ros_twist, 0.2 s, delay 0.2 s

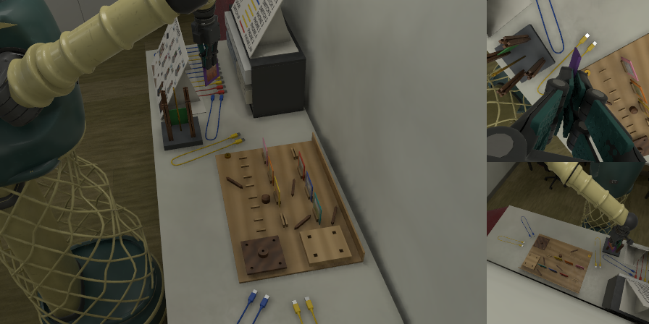R 623 75 1176, 1 0 -100, 59 -80 0, 2. Base. Camera 367 -1327 2068, 17 70 -70, 96 -29 -5

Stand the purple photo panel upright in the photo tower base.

twist: {linear: {x: -0.067, y: 0.060, z: 0.056}, angular: {x: 0.00, y: -0.01, z: 0.74}}
gripper: {position: 0.000}
cmd_vel: {linear: {x: 0.000, y: 0.000}, angular: {z: 0.00}}
